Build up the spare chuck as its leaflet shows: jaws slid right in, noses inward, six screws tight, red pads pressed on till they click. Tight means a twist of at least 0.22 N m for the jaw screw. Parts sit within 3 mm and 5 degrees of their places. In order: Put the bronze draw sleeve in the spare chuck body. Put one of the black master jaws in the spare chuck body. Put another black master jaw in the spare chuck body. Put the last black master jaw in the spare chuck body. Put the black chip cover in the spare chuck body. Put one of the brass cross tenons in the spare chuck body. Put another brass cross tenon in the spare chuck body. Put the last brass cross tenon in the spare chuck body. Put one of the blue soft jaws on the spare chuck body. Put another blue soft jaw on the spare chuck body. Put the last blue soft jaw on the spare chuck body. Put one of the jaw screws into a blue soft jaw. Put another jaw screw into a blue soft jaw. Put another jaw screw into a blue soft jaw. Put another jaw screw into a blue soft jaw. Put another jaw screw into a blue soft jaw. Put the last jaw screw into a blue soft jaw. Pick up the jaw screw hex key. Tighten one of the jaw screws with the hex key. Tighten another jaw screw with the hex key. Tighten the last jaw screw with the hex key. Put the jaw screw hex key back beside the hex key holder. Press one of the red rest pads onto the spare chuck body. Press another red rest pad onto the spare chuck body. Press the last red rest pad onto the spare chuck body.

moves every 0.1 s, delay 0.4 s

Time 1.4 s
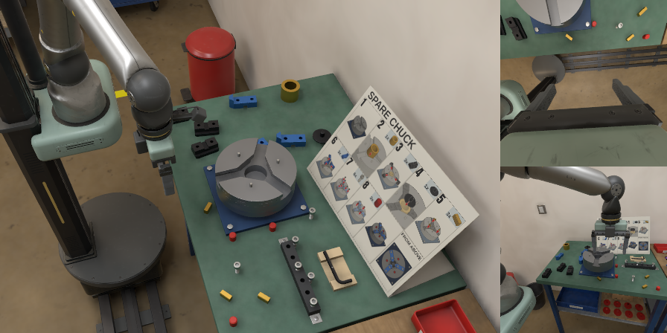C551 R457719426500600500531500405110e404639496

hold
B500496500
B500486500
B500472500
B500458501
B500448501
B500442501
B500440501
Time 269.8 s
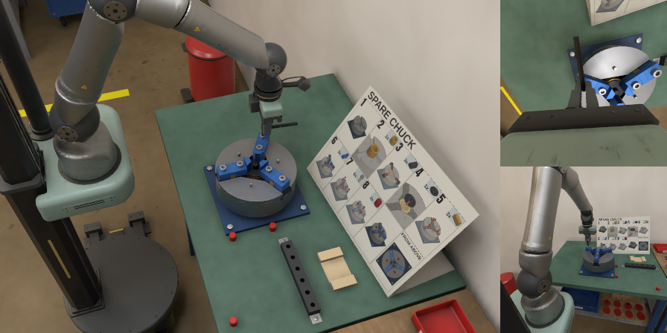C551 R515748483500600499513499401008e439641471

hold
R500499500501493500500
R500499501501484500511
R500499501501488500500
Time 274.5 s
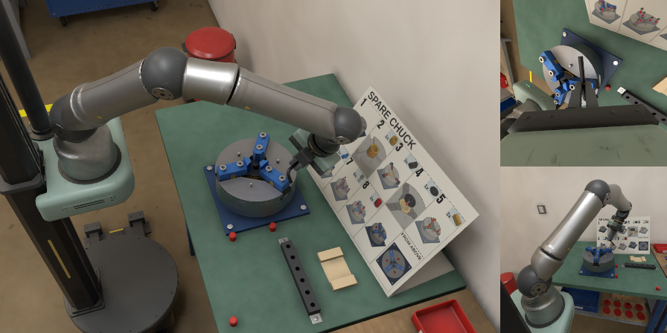C551 R532744448469592523571539441007e464665443

R526518448497468470500e475504457
R525520452500469471500e475518444
R521528459502474475500
R516535469503480480500
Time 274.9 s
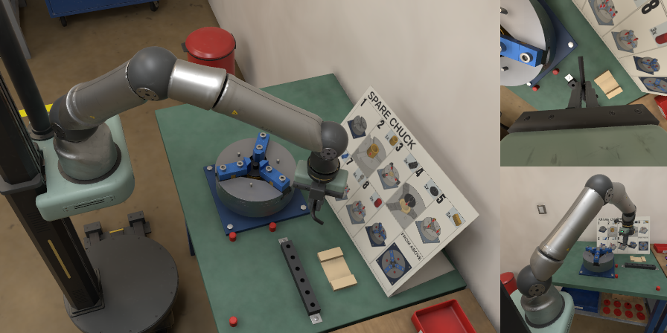C551 R545753420510599498598490485007e456661435

R511538481503487486500
R505538489502493492500
R502530496
R500519499
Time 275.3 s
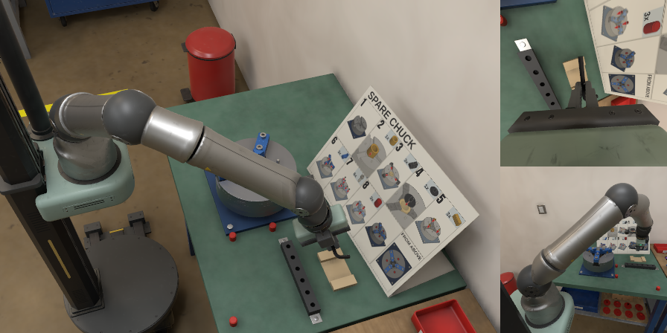C551 R554765403543590510587456521007e449673412

R500508500
R500503500
hold
hold
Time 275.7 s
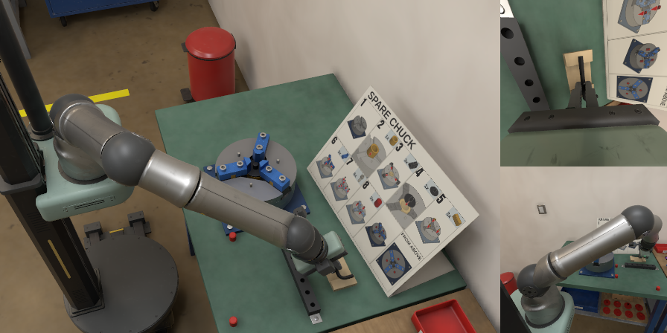C551 R556777400549586515582449526007e449684404

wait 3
R500501500
R500504500
R500505500
R500505500
R500506500500499500500
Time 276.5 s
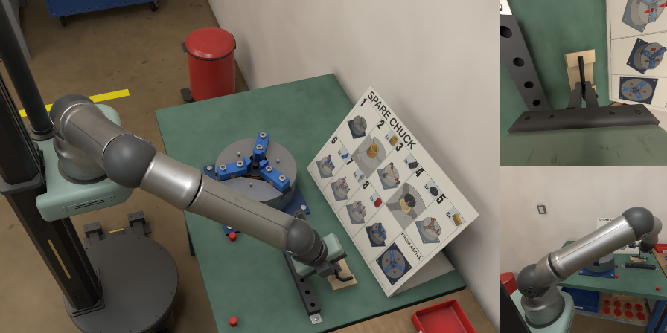C551 R556778400549586515582449526007e449684404

R500506500
R500504500
hold
hold
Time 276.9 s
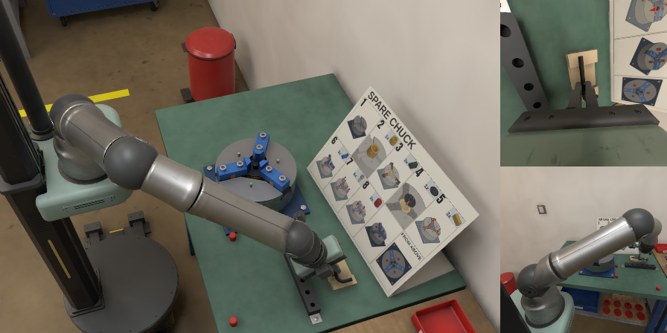C551 R556781400548586515582449526007e450686404

R500500500500500500510
R500500500500500500507
hold
R500501500
hold
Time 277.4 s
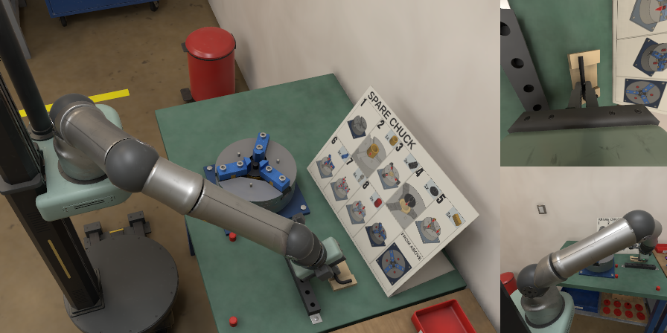C551 R556782400548586515582449526007e450686404

hold
R497496499
R495490499
R496484499
R496481498500501501500
R489474493499503503500
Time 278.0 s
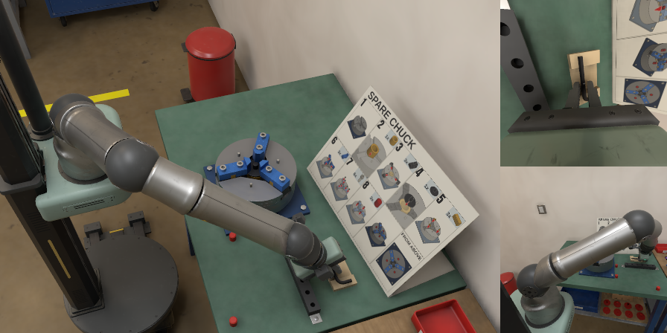C551 R556781400548586515582449526014e449686403

R478470487499506506505
R464479480498509509500
R454493474498511512507
R448500471498513514500
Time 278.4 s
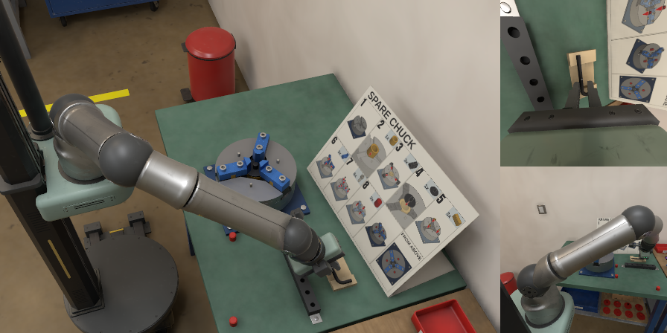C551 R553774399548587514583450526014e446679405

R445503470498514515504
R443504470499515515500
R443505470500515515504
R445504471501514515500
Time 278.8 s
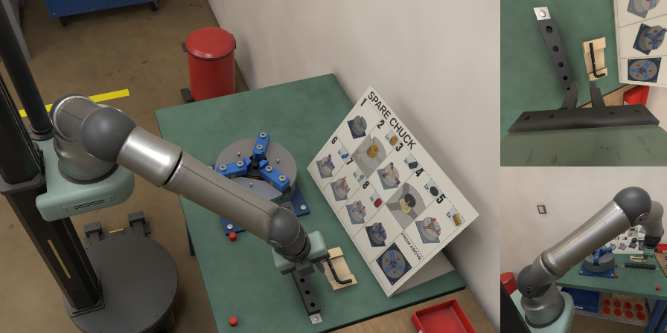C551 R536767389536593506592464514023e439668410

R450504474501512514500
R461510480501510511500
R472517486501507508500
R484518492501504504500
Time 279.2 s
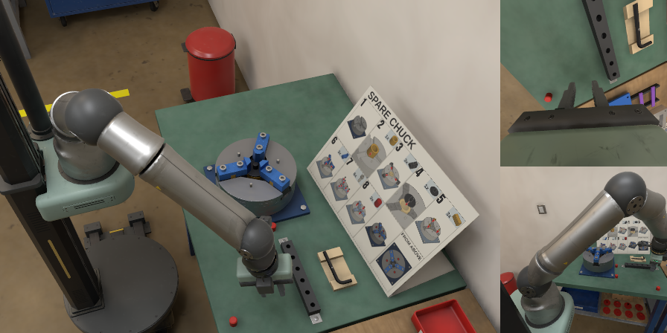C551 R512768376515599499599485493031e434662412

R494514497
R499508499
R501503500500500501500
hold
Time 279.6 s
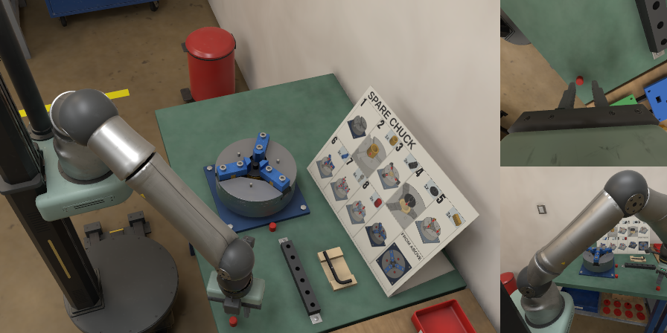C551 R497772369502600500598498480031e433663411

hold
hold
hold
hold
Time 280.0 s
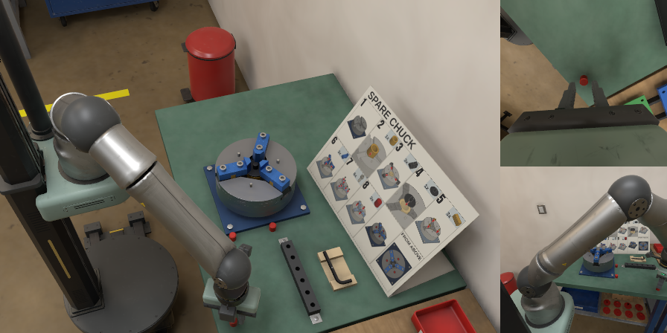C551 R495776368500600500598500479031e434665409

R500506500
R500512500
R500514501
R500512501
R500507500
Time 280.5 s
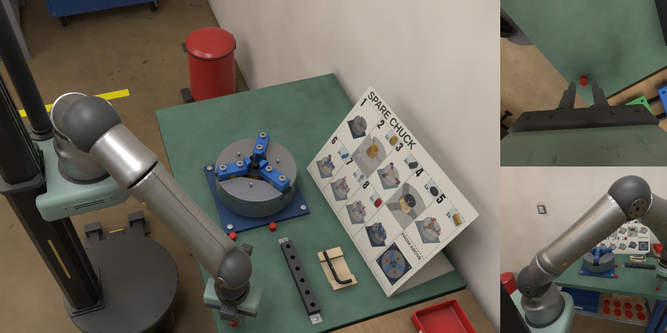C551 R495777368500600500598500479031e435666409

hold
hold
R500500500499500500469
hold
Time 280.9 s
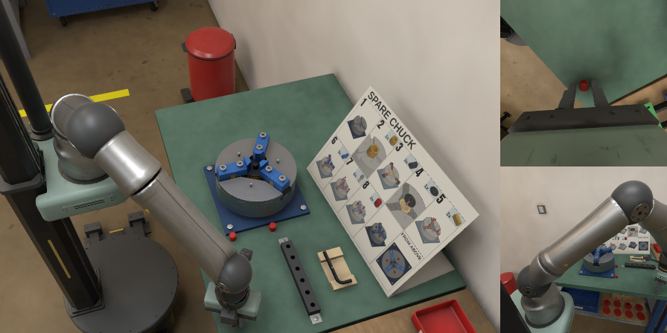C551 R495782369500600500598500479031e436668408

hold
hold
hold
hold
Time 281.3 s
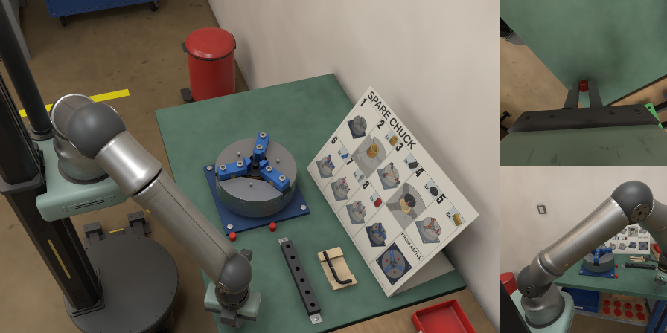C551 R495782369500600499598500479017e436668408

R500491501
R500482504
R502476516
R504474529
R505475543
R506478553501500500500
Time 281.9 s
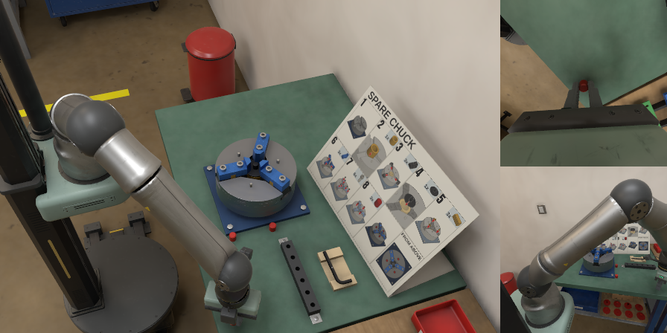C551 R496779369500600499598500479017e436667409

R507479558
R506479558
R506479559
R507479560
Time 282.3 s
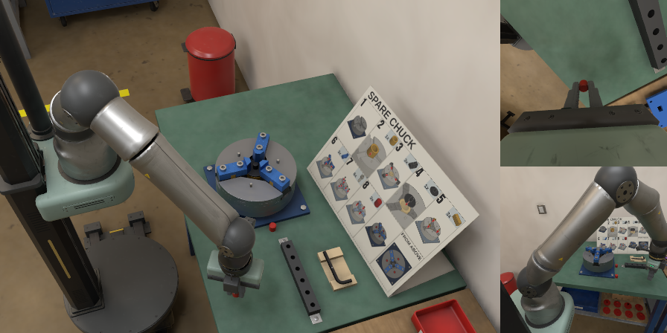C551 R498768387500600499598500479017e433655421

R507479559
R507479558
R507480556
R506483553e495492521
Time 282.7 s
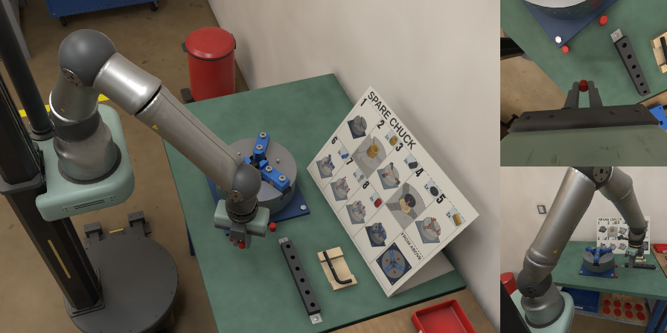C551 R501758413500600500598500479017e432645436

R505492543e499496513
R504501532
R503509519
R501512507
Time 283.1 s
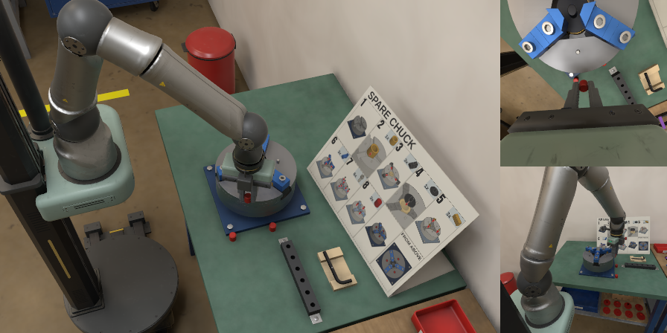C551 R504750438500600499598500479017e430640448

R500509501
hold
hold
hold
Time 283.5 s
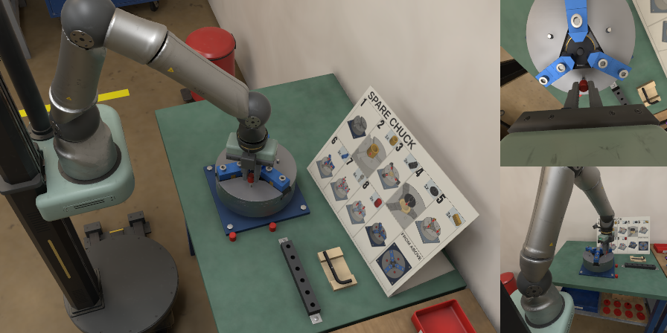C551 R505752447500600500598500479017e432641450

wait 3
R500501499
R500503499
R500505500
R500506500
R500505500
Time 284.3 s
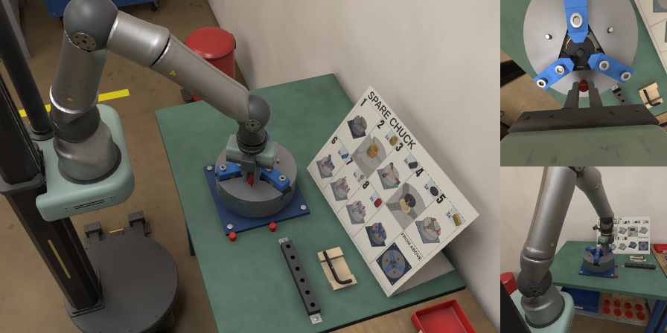C551 R505753447500600500598500479017e432641449

R500505500
R500504500
hold
hold
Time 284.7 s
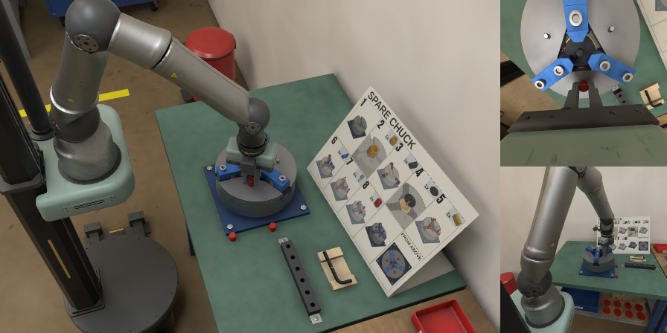C551 R505756447500600500598500479017e434641448

hold
R500503500
R500505500
R500506500
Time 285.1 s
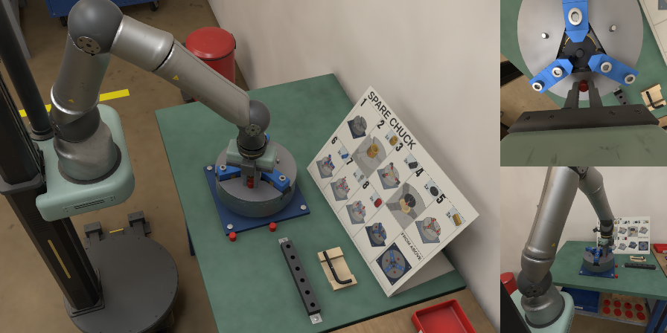C551 R505757447500600500598500479017e434642448

R500509500
hold
hold
R499503500
R499499500
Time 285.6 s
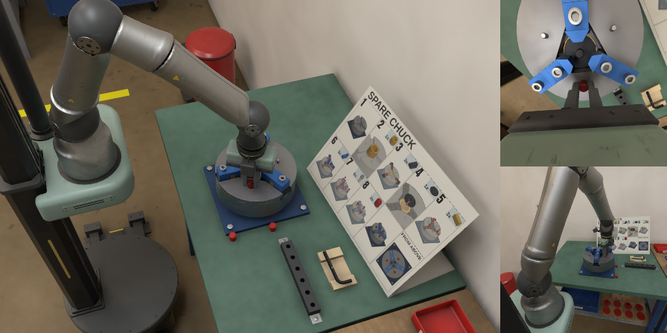C551 R505757447500600500598500479017e435642448

R499498500
hold
hold
R500500500500500500500
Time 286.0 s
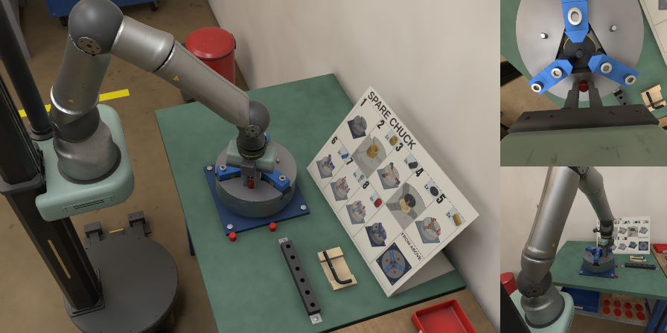C551 R505757447500600500598500479017e434642448

hold
hold
hold
R500500500500500500511
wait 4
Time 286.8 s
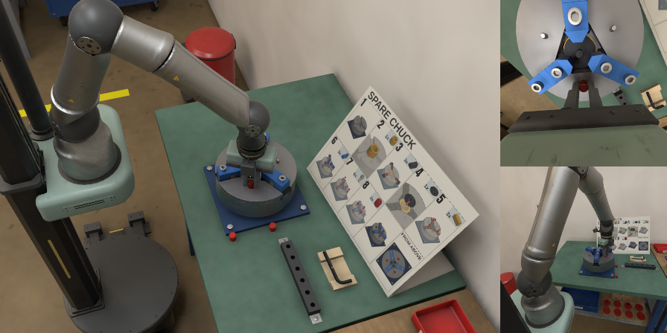C551 R505757447500600500598500479021e434642448

hold
R500491500
R501481499501499500500
R506475494505494499500
R513476487511487499503
R520487480517480499500
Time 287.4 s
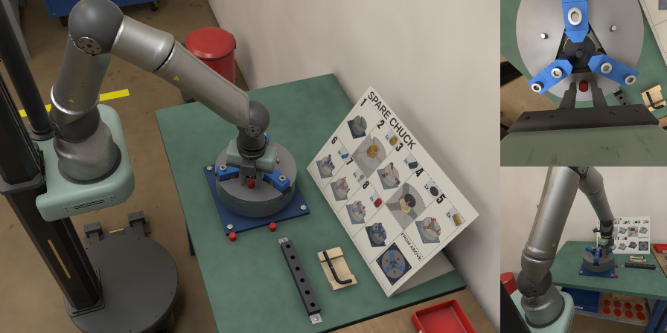C551 R505756447500600500598500479028e434642449

R524501476521476500500
R523516474522475502500
R520528477520477503500
R513537486513485502500
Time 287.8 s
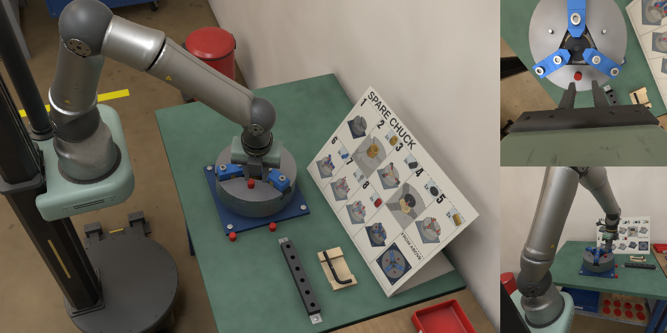C551 R510747442500599515600500497031e432644441

R506542494506494501500
R501541499
R500537499500500500500
R500527500
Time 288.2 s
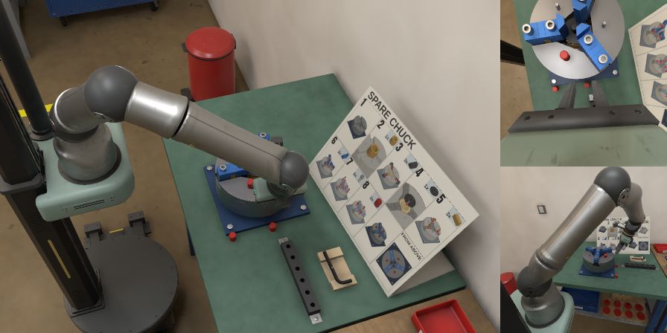C551 R519757432488591540596500529031e445664419

R500517500
R500508500
hold
hold
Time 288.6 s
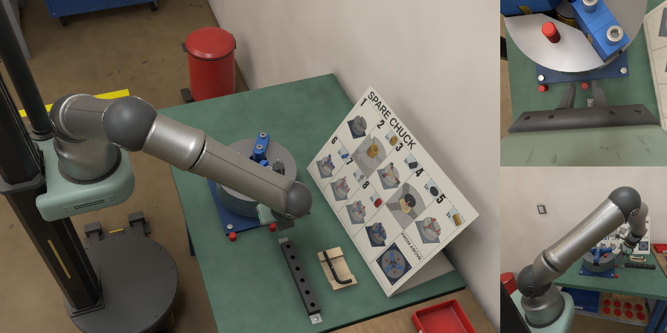C551 R519773432487590542595500530031e450672415

R500500500
hold
hold
hold
R500506500
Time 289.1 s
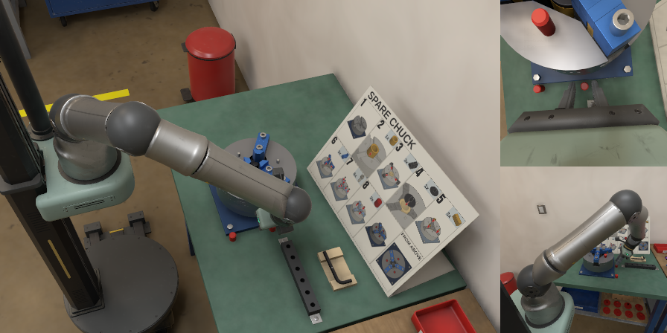C551 R519775432487590542595500530031e451673414

R500512501
R500514501
R500512500
R500507500
hold
R500500500
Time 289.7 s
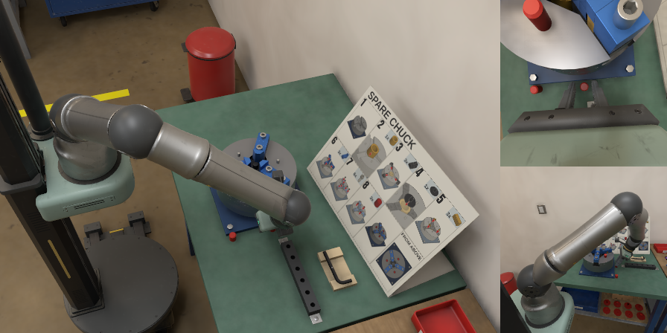C551 R519779432487590542595500530031e452675414

R500500500500500500469
hold
R500500500
hold
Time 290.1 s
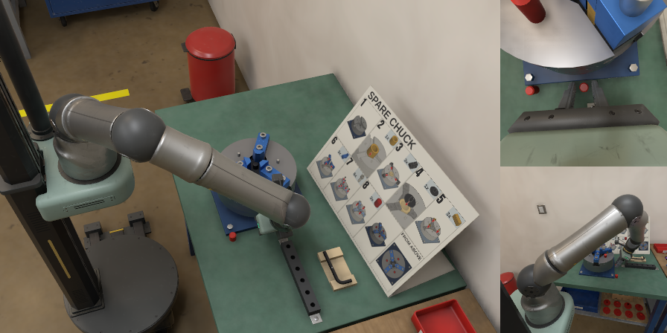C551 R519781432487590542595500530031e453676413

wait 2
R500492500
R500482500
R500468500
R500455500
R500446501
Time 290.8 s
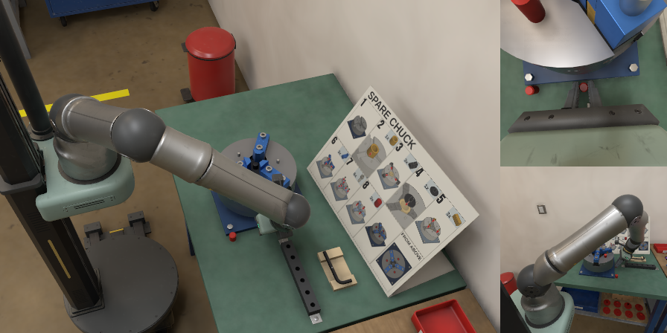C551 R519781432487590542595500530017e452676413

R500443505
R501447515
R503455529
R504469544
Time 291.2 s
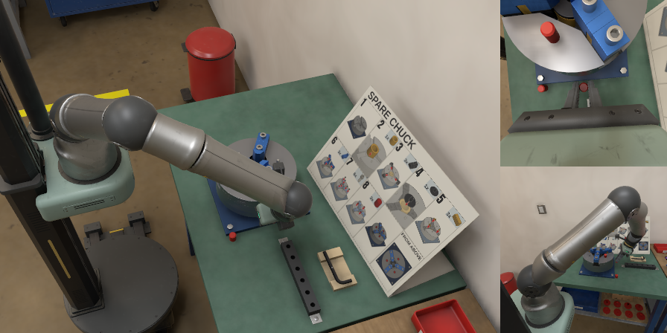C551 R519765432487590541595500530017e447666418

R504484553
R505496553e506494516
R504505547e508499512
R503518534500500500500
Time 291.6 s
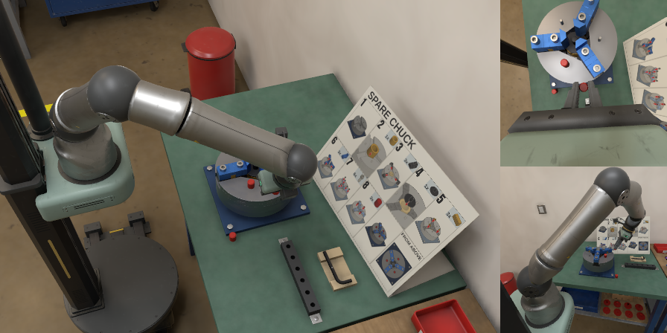C551 R520743441487590541595500530017e443657427

R502527522
R501524510
R500516503
R500508500
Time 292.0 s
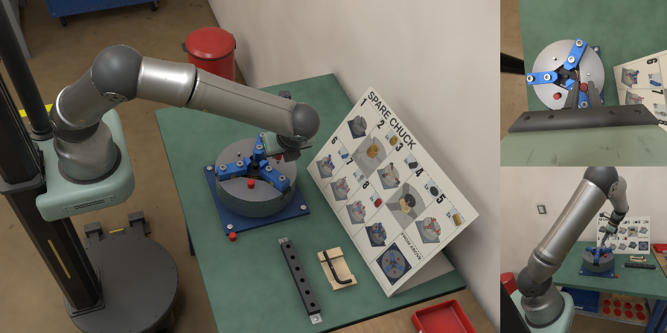C551 R522743463487590541595500530017e447656432

hold
hold
hold
hold
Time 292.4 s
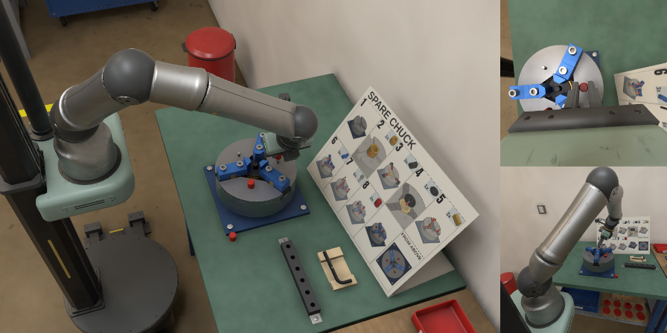C551 R522752467487590541595500530017e450658432

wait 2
R500501500
R500503500
R500505500
R500506500
R500506500
R500506500
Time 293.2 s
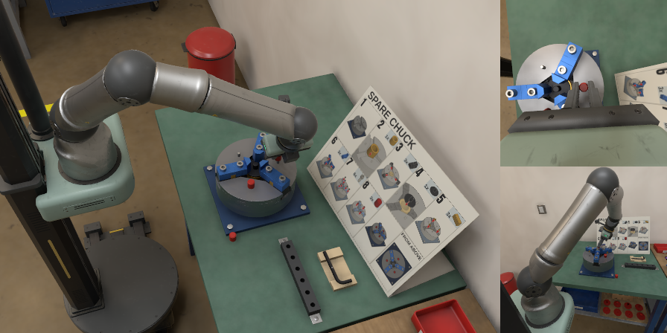C551 R522753467487590541595500530017e450658432

R500505500
hold
hold
hold
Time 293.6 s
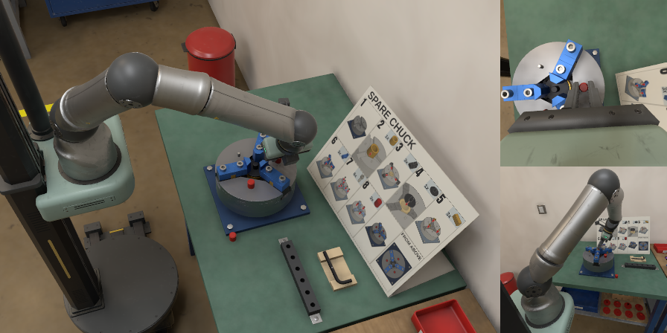C551 R522755467487590541595500530017e451659431

R500502500
R500505500
R500507500
R500509500
R500509500
hold
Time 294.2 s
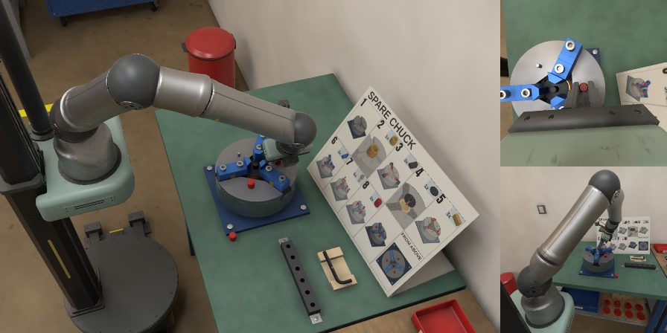C551 R522756467487590541595500530017e451660431

R500504500
R500499500
R500498500
hold
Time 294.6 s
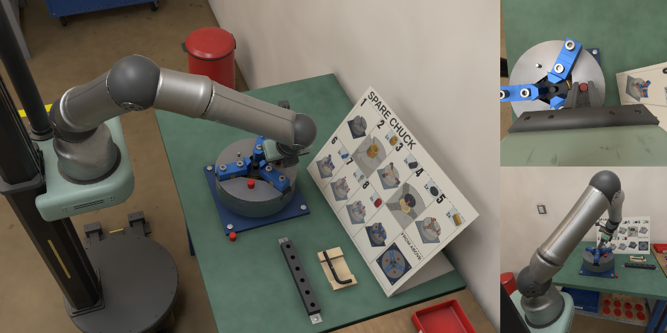C551 R522756467487590542595500530017e452660431

hold
R500500500
hold
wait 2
R500500500500500500512
